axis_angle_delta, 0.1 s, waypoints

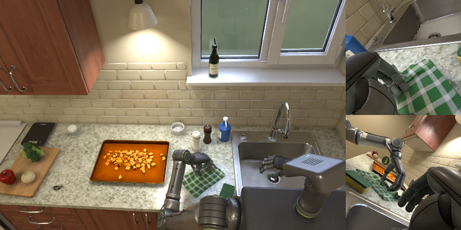R 545 -39 988, 11 61 -79, 15 78 61, 40, tips 18 26 148, 25 84 149, 5 84 149, -15 85 145, -33 88 130. L 581 298 938, -2 -12 -99, -66 75 -8, 41, tips 18 -26 148, 25 -85 149, 5 -85 149, -15 -85 145, -33 -88 130. Camera -384 311 2292, 73 11 -68, 9 -99 -7

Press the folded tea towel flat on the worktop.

right position: 0.0 0.0 0.0; rotation: 0.38 0.26 0.89 0.5; gripper: 4.0; thumb: 0.0 0.0 0.0; index: 0.0 -0.1 0.1; middle: 0.0 0.0 0.0; ring: 0.0 0.0 0.0; little: 0.0 0.0 0.0
left position: 0.0 0.0 -0.5; rotation: 0.31 -0.88 0.38 0.3; gripper: 4.0; thumb: 0.0 -0.1 0.0; index: 0.0 0.0 0.0; middle: 0.0 0.1 0.0; ring: 0.0 0.0 0.0; little: 0.0 0.0 0.0
